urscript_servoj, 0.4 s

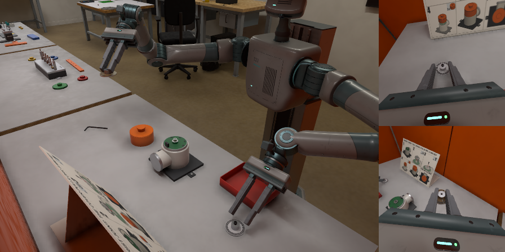R joints 84 28 -41 88 -110 80 8, 794 -101 328, 62 56 -56, 67 -74 0, 22. L joints 94 78 -106 130 -153 65 84, 622 465 39, 79 20 -59, 25 -97 0, 41. Torso joints 601. Base. Camera 1019 852 665, -43 -73 -52, -86 51 0
servoj([1.4621, 0.4846, -0.7190, 1.5300, -1.9127, 1.3876, 0.1344]) # right
rq_move(212) # right
servoj([1.6383, 1.3681, -1.8540, 2.2679, -2.6650, 1.1363, 1.4705]) # left
rq_move(173) # left
set_torso([0.601])
set_base([0.000, 0.000, 0.0000])

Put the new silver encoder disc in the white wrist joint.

rq_move(255) # right
servoj([1.6058, 1.3374, -1.8579, 2.2122, -2.6919, 1.1012, 1.4875]) # left
rq_move(183) # left
